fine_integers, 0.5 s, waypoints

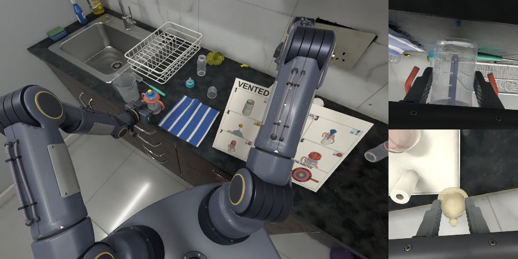R 495 -661 129, 11 -22 -97, 90 43 0, 33. L 604 -65 51, 55 -75 -37, 80 60 0, 56. Base. Head -23 59. Camera 36 -28 716, 47 -20 -86, -39 -92 0
49523,-66137,12887,15557,24756,-1971,3325,60385,-6481,5069,8999,17899,-6102,5603,0,0,0,-3984,10291

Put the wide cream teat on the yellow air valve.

52661,-56962,21398,12260,26467,-1571,2733,60335,-6520,4906,9035,17949,-6081,4608,9,9,2,-3958,10277
